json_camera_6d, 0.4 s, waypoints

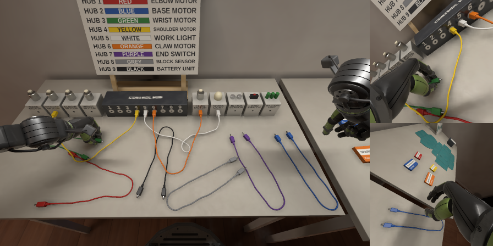R 428 24 497, 0 59 81, 100 1 0, 23, tips 15 28 125, 24 66 126, 6 65 126, -10 41 66, -21 39 60. L -326 59 634, 3 62 78, 2 78 -62, 6, tips 15 -35 124, 25 -56 126, 7 -56 125, -10 -40 62, -21 -39 56. Base. Head 0 52. Camera 551, 0 -62 -79
{"right": {"position": [0.428, 0.024, 0.497], "rotation": [0.006, -0.807, 0.591, 1.000, 0.007, -0.002], "gripper": 0.023, "thumb": [0.015, 0.028, 0.125], "index": [0.024, 0.066, 0.126], "middle": [0.006, 0.065, 0.126], "ring": [-0.010, 0.041, 0.066], "little": [-0.021, 0.039, 0.060]}, "left": {"position": [-0.326, 0.059, 0.634], "rotation": [0.999, -0.037, -0.013, 0.021, 0.785, -0.620], "gripper": 0.006, "thumb": [0.015, -0.035, 0.124], "index": [0.025, -0.056, 0.126], "middle": [0.007, -0.056, 0.125], "ring": [-0.010, -0.040, 0.062], "little": [-0.021, -0.039, 0.056]}, "base": [0.000, 0.000, 0.000], "head": [0.000, 0.906]}

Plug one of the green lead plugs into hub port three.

{"right": {"position": [0.427, 0.023, 0.497], "rotation": [0.006, -0.807, 0.591, 1.000, 0.007, -0.001], "gripper": 0.022, "thumb": [0.015, 0.028, 0.125], "index": [0.023, 0.066, 0.126], "middle": [0.006, 0.065, 0.125], "ring": [-0.010, 0.041, 0.066], "little": [-0.021, 0.039, 0.060]}, "left": {"position": [-0.341, 0.036, 0.605], "rotation": [0.998, -0.063, -0.019, 0.038, 0.783, -0.621], "gripper": 0.000, "thumb": [0.018, -0.063, 0.112], "index": [0.020, -0.041, 0.120], "middle": [0.006, -0.043, 0.118], "ring": [-0.010, -0.040, 0.058], "little": [-0.021, -0.040, 0.053]}, "base": [0.000, 0.000, 0.000], "head": [-0.001, 0.906]}
